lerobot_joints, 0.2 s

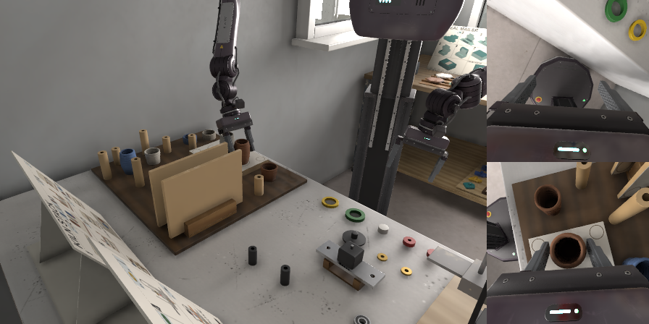R joints 19 86 -80 96 -12 16 36, 299 -396 781, 25 43 -86, 86 -51 0, 64. L joints -42 32 -27 124 -5 -57 49, 213 115 789, 22 -19 -96, 5 -98 20, 110. Torso joints 817. Base. Camera 1228 82 1322, -78 -40 -49, -45 89 -1
{"right_j1.pos": 18.9, "right_j2.pos": 86.4, "right_j3.pos": -80.0, "right_j4.pos": 95.8, "right_j5.pos": -12.0, "right_j6.pos": 16.3, "right_j7.pos": 35.9, "right_grip.pos": 58, "left_j1.pos": -42.0, "left_j2.pos": 31.6, "left_j3.pos": -26.8, "left_j4.pos": 124.0, "left_j5.pos": -4.6, "left_j6.pos": -56.5, "left_j7.pos": 49.1, "left_grip.pos": 100, "t1.pos": 816.5, "forward.pos": 0.0, "left.pos": 0.0, "turn_left.pos": 0.0}

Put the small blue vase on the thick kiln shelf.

{"right_j1.pos": 19.6, "right_j2.pos": 91.2, "right_j3.pos": -78.8, "right_j4.pos": 100.9, "right_j5.pos": -13.4, "right_j6.pos": 16.3, "right_j7.pos": 37.1, "right_grip.pos": 69, "left_j1.pos": -42.0, "left_j2.pos": 31.7, "left_j3.pos": -26.8, "left_j4.pos": 124.0, "left_j5.pos": -4.5, "left_j6.pos": -56.4, "left_j7.pos": 49.1, "left_grip.pos": 100, "t1.pos": 816.7, "forward.pos": 0.0, "left.pos": 0.0, "turn_left.pos": 0.0}
